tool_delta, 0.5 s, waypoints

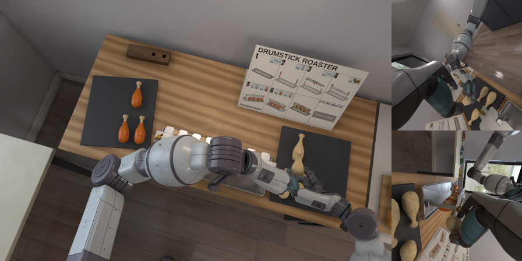R 366 1036 146, -10 50 86, -99 -5 -9, 22, tips 22 28 153, 23 85 155, 8 56 79. L 245 887 118, 39 88 26, -82 20 53, 25, tips 21 -27 153, 22 -90 155, 9 -54 93. Base. Camera 1216, 0 96 28, 100 0 0

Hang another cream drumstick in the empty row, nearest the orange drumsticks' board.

R503574463483461492484t501511498i502489498m500499501 L500500500500500500501t500500500i500500500m500500500 B500500500
